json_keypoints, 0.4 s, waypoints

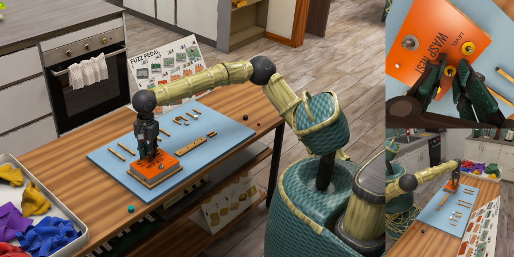R 637 248 83, 0 0 -100, 93 36 0, 22. Base. Camera -418 999 1080, 60 -56 -57, -68 -73 0
{"arm": {"points": [637.3, 248.8, 203.4, 617.8, 241.1, 83.4, 656.9, 255.9, 83.4]}, "base": [0.0, 0.0, 0.000]}

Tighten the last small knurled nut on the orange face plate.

{"arm": {"points": [637.8, 249.0, 202.7, 631.3, 229.0, 82.7, 644.4, 268.8, 82.7]}, "base": [0.0, 0.1, 0.000]}
